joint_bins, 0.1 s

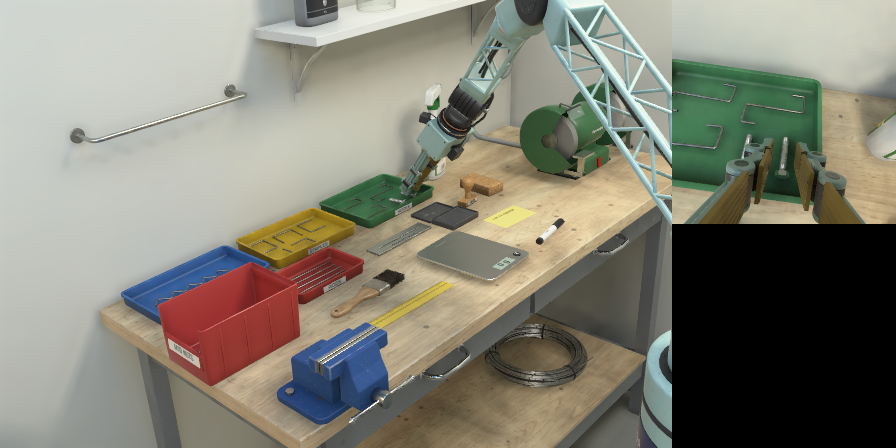R joints 71 55 80 53 21 104, 473 -1006 46, 43 -39 -81, -67 -75 0, 30. Torso joints 161. Base. Camera 550 1041 873, 6 -91 -42, -100 -4 -7

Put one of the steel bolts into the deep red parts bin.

128 129 127 129 128 127 44 128 128 128 128
